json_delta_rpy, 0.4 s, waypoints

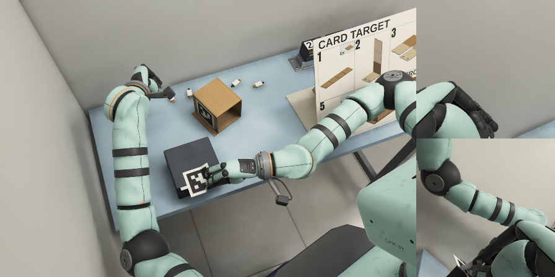R 427 103 95, 37 66 -65, 32 57 76, 0, tips 15 32 104, 17 43 105, 4 38 102. L 698 73 156, 12 -53 -84, -96 14 -22, 0, tips 18 -37 67, 15 -40 105, 5 -37 63. Base. Camera 150 275 872, 42 -26 -87, -56 -83 -2

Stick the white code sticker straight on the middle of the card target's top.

{"right": {"position": {"x": -0.3, "y": 4.6, "z": 47.6}, "rotation": {"roll": 0.4, "pitch": -0.3, "yaw": 0.0}, "thumb": {"thumb_x": -1.1, "thumb_y": 21.9, "thumb_z": -10.0}, "index": {"index_x": -0.8, "index_y": -13.1, "index_z": -5.6}, "middle": {"middle_x": 0.0, "middle_y": -2.5, "middle_z": -0.8}}, "left": {"position": {"x": -0.5, "y": -1.3, "z": 0.6}, "rotation": {"roll": 0.1, "pitch": 0.0, "yaw": 0.0}, "thumb": {"thumb_x": 0.0, "thumb_y": -0.1, "thumb_z": 0.1}, "index": {"index_x": 0.0, "index_y": 0.2, "index_z": 0.3}, "middle": {"middle_x": 0.0, "middle_y": 0.0, "middle_z": -0.1}}}
